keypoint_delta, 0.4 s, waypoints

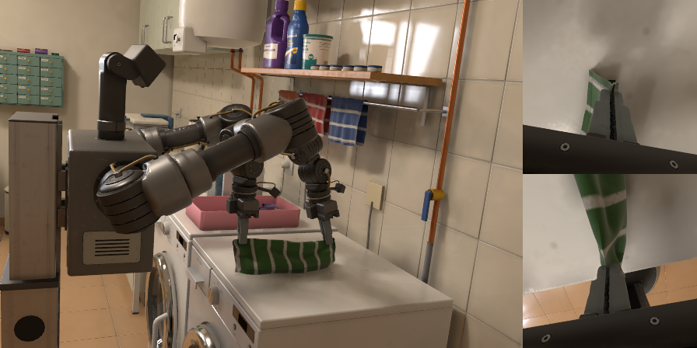R -16 431 1343, 3 100 1, 36 0 -93, 2. L 233 442 1440, 29 96 0, 37 -11 -92, 3. Base. Camera 1375, 2 18 98, 100 -8 0

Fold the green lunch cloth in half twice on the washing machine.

R490515523503500497499500505 L493514529496499489499501480 B500500500
